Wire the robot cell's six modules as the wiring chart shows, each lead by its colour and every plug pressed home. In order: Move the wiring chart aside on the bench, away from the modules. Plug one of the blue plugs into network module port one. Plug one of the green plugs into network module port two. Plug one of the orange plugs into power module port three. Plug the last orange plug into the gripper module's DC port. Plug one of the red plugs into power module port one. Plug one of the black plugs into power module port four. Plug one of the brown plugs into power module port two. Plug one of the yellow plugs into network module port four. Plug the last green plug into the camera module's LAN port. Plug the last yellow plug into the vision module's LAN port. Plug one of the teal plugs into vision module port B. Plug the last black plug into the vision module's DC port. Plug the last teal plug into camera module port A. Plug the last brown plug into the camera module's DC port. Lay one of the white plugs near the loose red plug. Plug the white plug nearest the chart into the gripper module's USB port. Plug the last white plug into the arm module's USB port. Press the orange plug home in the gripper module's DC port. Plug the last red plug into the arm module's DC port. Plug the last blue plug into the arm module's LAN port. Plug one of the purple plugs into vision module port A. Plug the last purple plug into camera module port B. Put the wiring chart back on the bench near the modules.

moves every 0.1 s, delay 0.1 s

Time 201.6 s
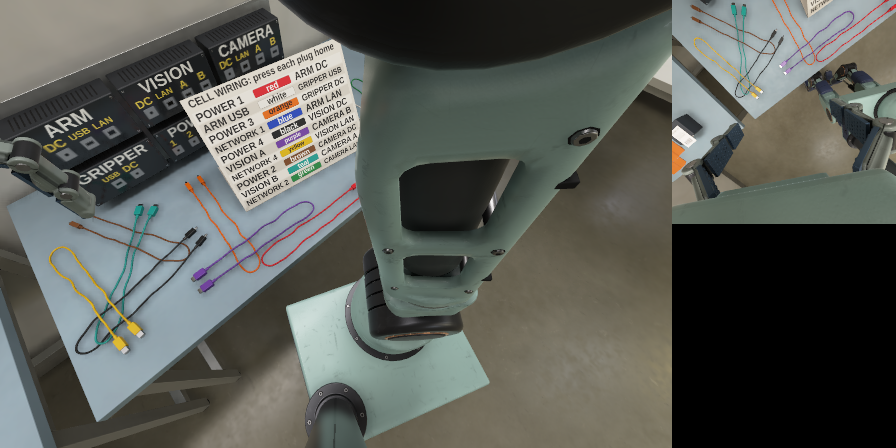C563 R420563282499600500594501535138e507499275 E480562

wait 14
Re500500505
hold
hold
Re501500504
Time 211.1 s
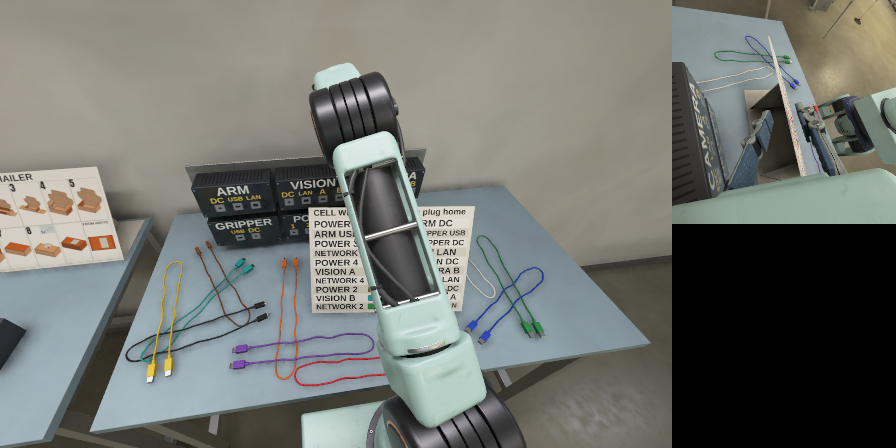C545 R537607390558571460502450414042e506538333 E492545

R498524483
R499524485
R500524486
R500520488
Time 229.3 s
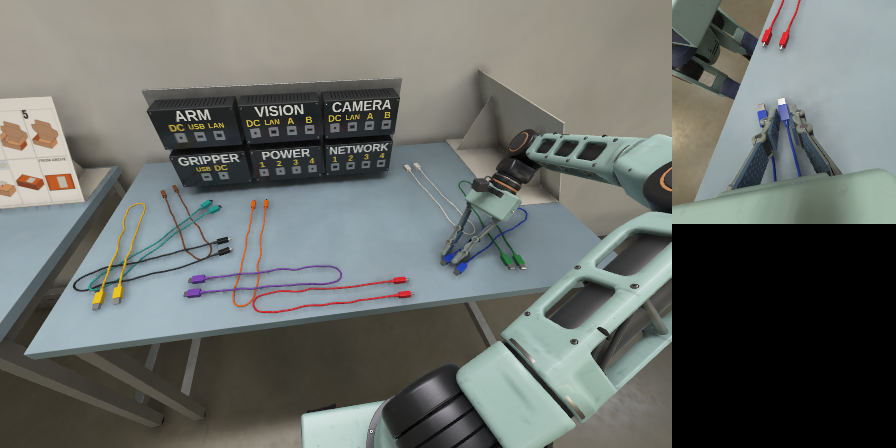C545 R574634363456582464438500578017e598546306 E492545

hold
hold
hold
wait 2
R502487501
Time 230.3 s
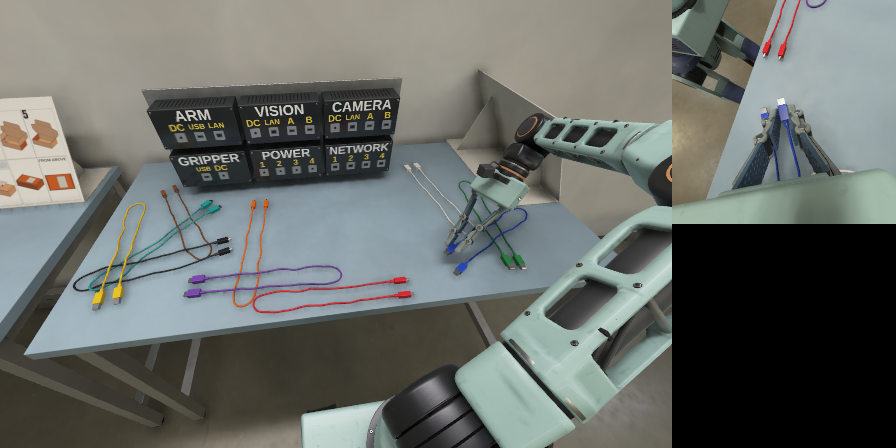C545 R573624366454582467442500581015e595542305 E492545

R467472527500526500500e489482491
R465481528500528501500
R466486528500529501500
R466491528500529500500
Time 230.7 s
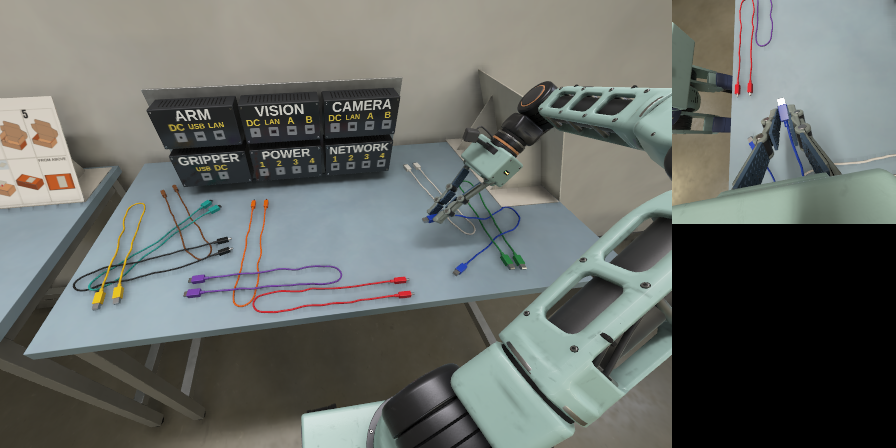C545 R560611377445582486475500597015e590533301 E492545

R466497528500528500500
R466501528501528500500
R466504528501529500500
R466505527500529500500
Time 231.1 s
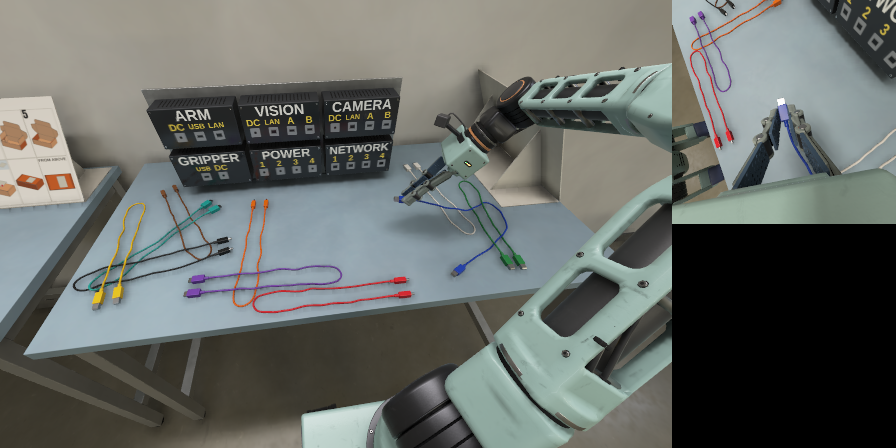C545 R545609389444582510518501598015e582524298 E492545

R467505528500528500500
R467505528501528499500
R467505528501529499500
R467505527500529499500
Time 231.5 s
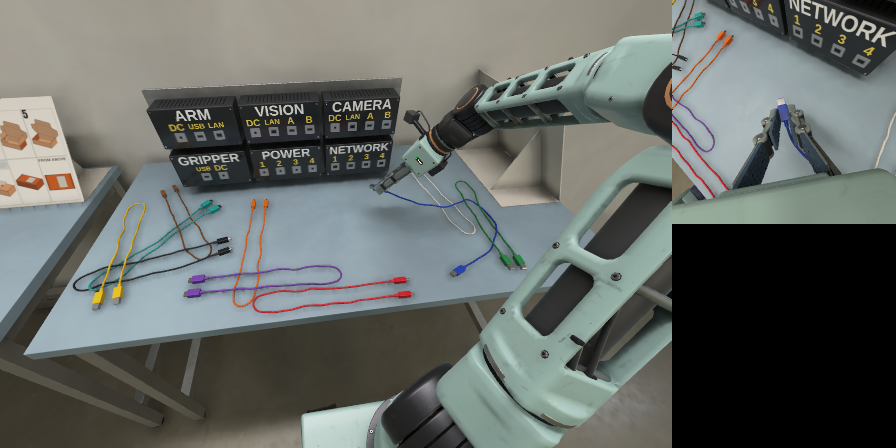C545 R530611401453582532558501582015e569517299 E492545

R467505527500528499500
R469505526500527499500e456493513
R470505524500526499500e458497514
R471505524500525499500e456500516
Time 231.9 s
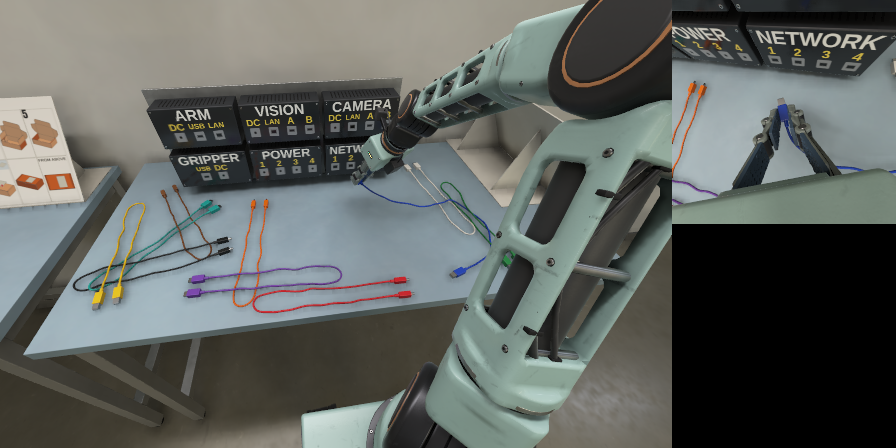C545 R515612413471583548586501551015e551513304 E492545

R471505524501524499500e452503517
R477508522501520499500e459507517
R486516518501512499500e473510518
R495517511
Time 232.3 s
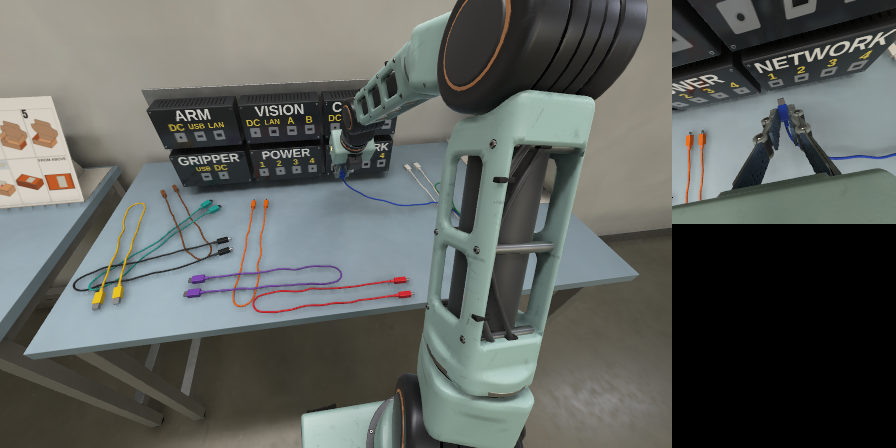C545 R503615423489583555598501519015e533514311 E492545

R499510504
hold
hold
hold
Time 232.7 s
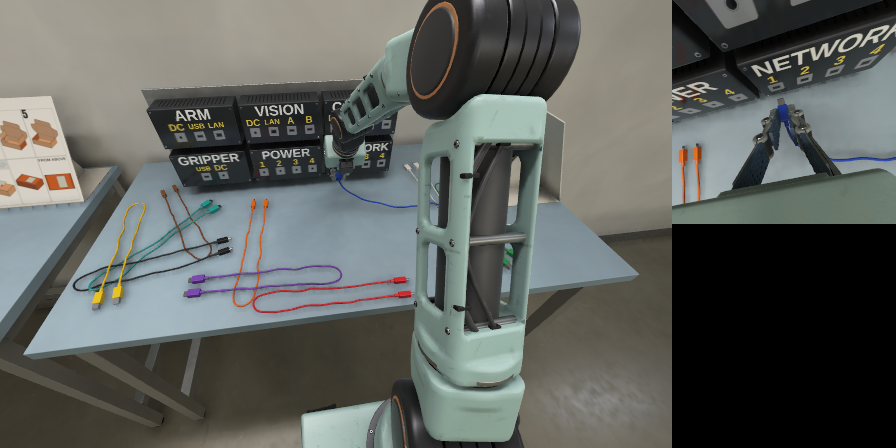C545 R501619426491582556599500515015e530516315 E492545

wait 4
R500500501
hold
R499500501
hold
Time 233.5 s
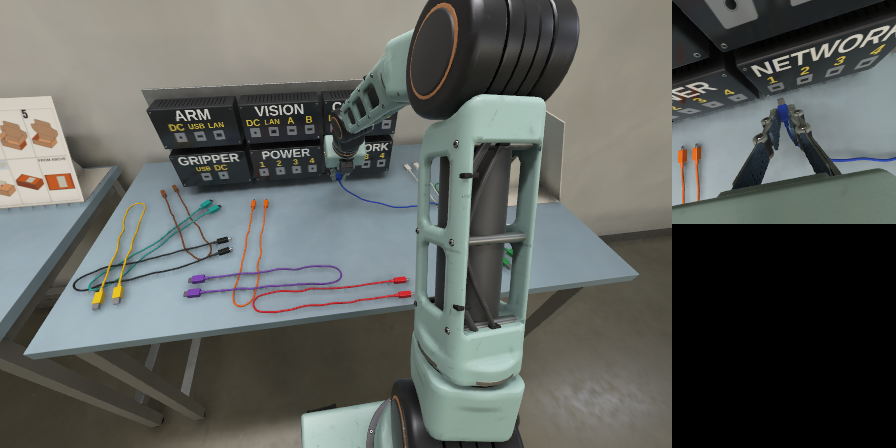C545 R502619426491582556599500515015e530517315 E492545

hold
hold
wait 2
R499498507502500500500
R497496512503500500500
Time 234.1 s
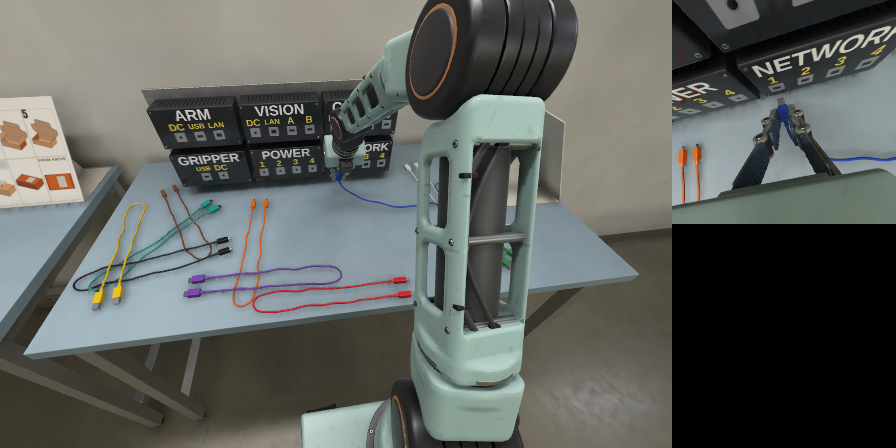C545 R501619426491582556599500515015e530517315 E492545

R497497512502500500500
R498498510
R499500508
R499500508
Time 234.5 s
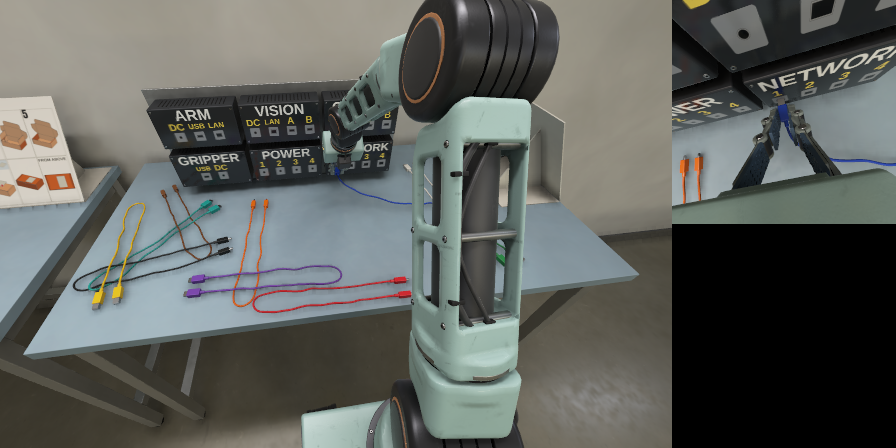C545 R500618431491581558599500516015e529518317 E492545

hold
hold
hold
hold
hold
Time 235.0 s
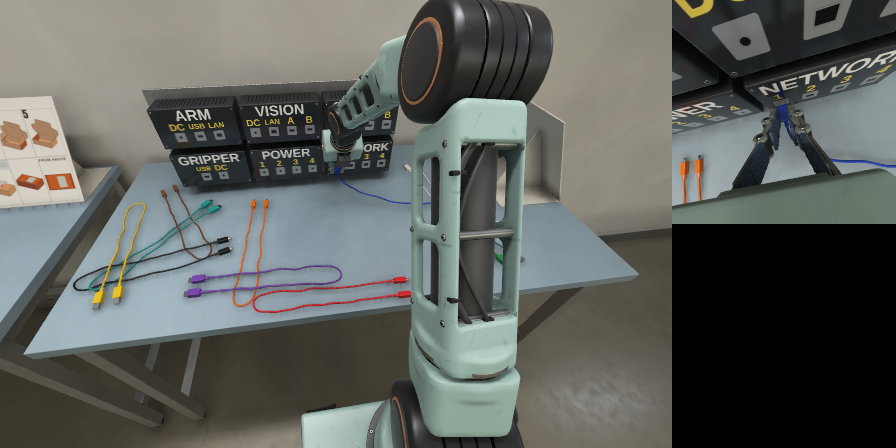C545 R500618433491581558599500516015e529519319 E492545

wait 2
R499500507
R499500510
R498501513
R498501515502500501500
hold
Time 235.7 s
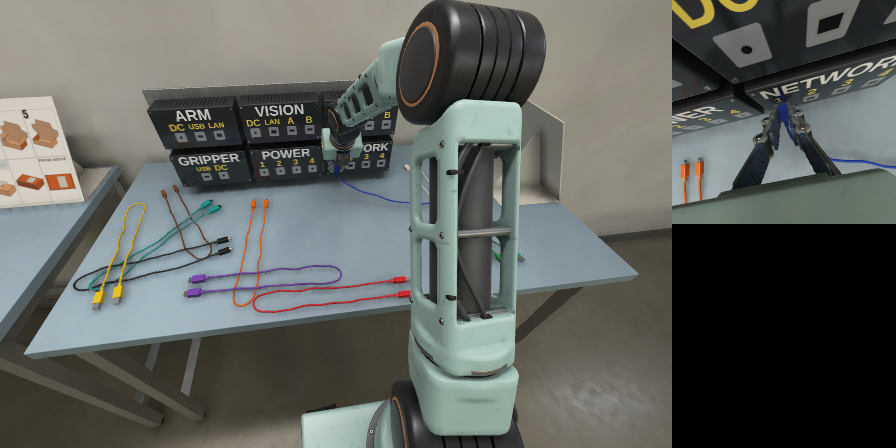C545 R500618434491582557599500515015e529520321 E492545

hold
R499501508
R500501505
R500501504
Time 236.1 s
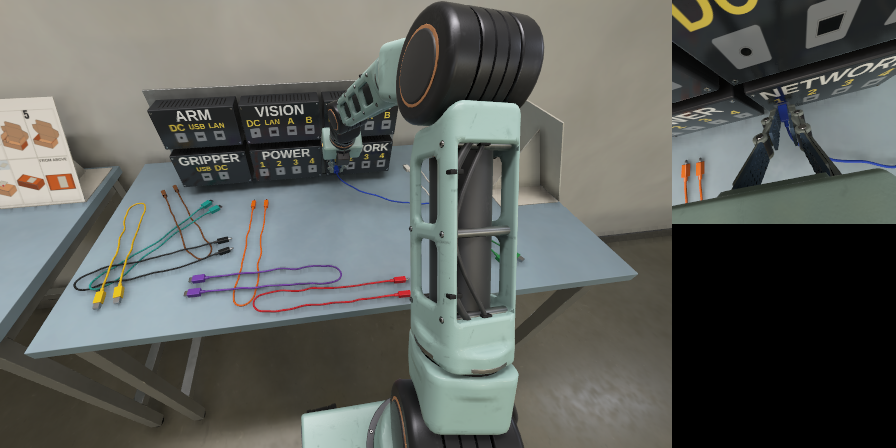C545 R500618435491582557599500515015e529520321 E492545

hold
hold
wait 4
R500500503501500500510
R500499501501500500512
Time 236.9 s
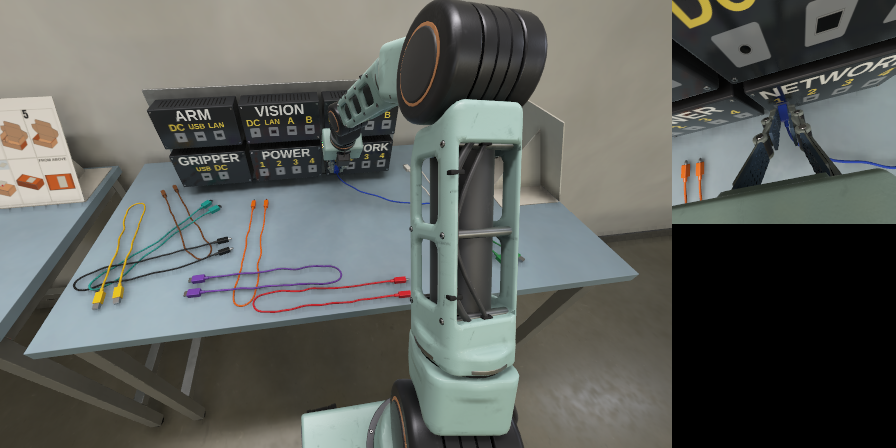C545 R500618434491581558599500515016e529520320 E492545

R501494495
R503486488501501500500
R511478479500507500500
R519476474499514500500
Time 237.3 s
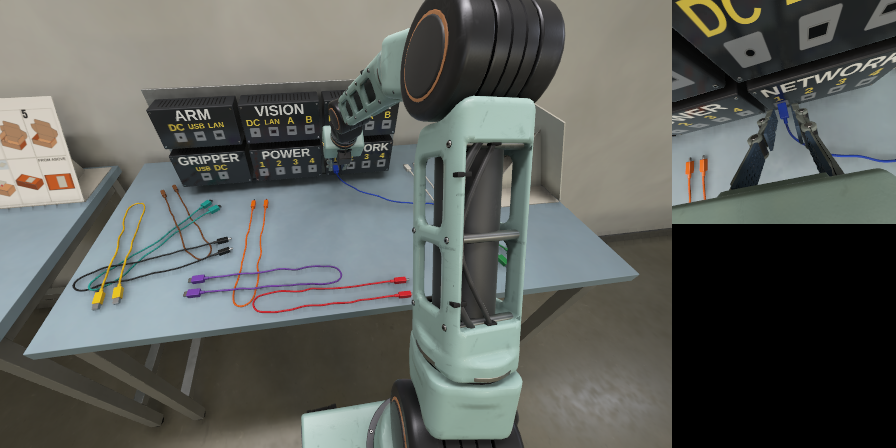C545 R501614431492580559599500513027e529518316 E492545

R527484475499521499500
R533495479500527499500
R535501482500530499500
R536501482499530499500
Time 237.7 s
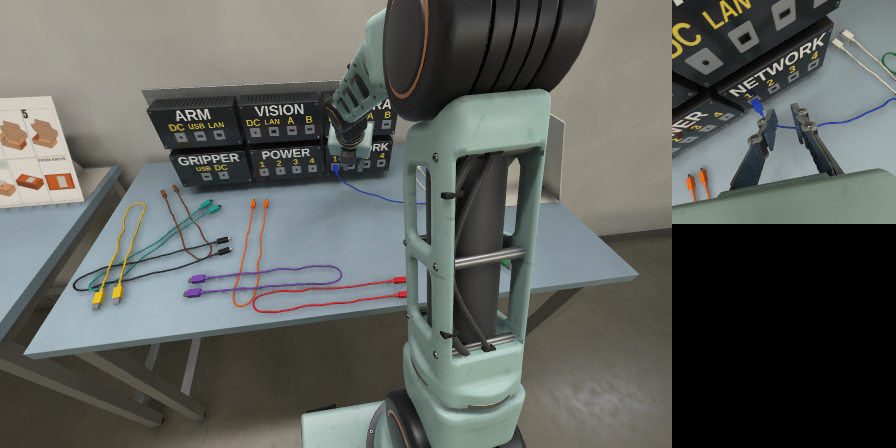C545 R514608420512580558598501479027e522511305 E492545

R536501482499530499500
R535502482500530499500e492502503
R535502481500530499500e494504506
R536501482499530500500e493505508
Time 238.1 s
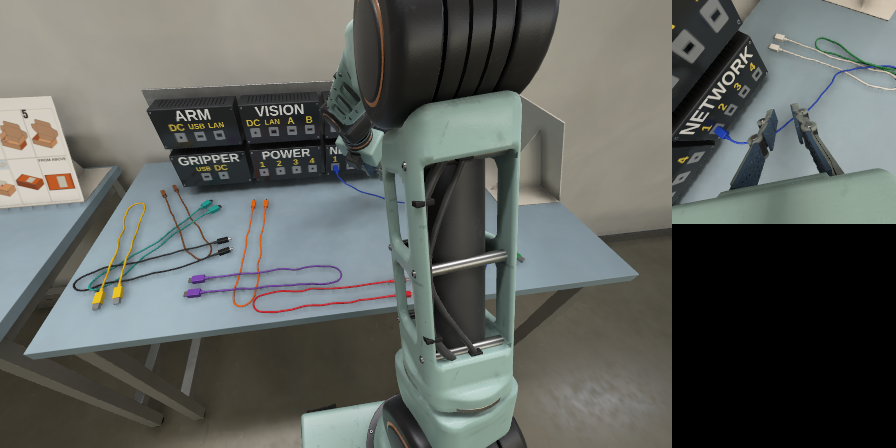C545 R529609413536581547579501439027e517511303 E492545

R534501481499530500500e493507510
R534502481500529499500
R535502481500530499500
R534501482499529500500
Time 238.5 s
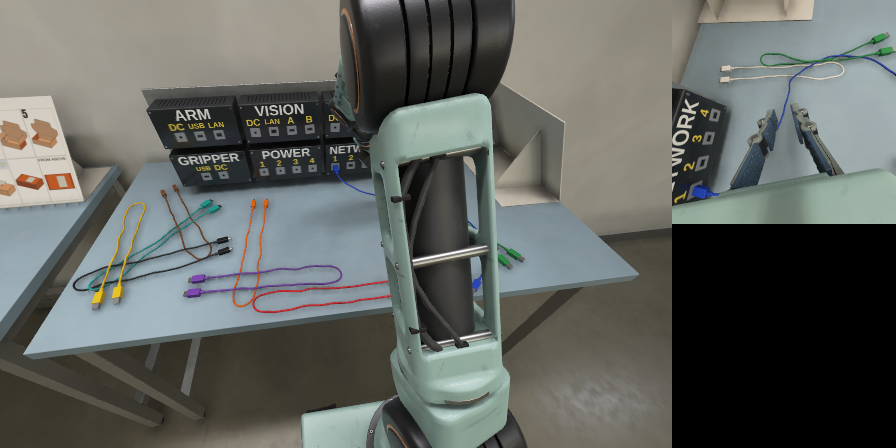C545 R545609404552581526544501410027e515514307 E492545

R534501482499529500500
R535501480500530500500
R533501481500529499500
R533501481500529499500
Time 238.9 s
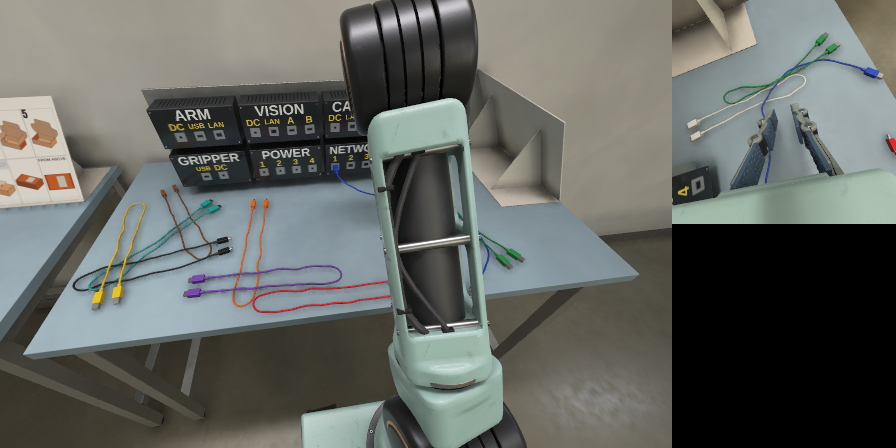C545 R560610396558582501500501400027e515518314 E492545

R533502481500529500500
R534502481500529500500
R534501481499529500500
R533501481499529500500
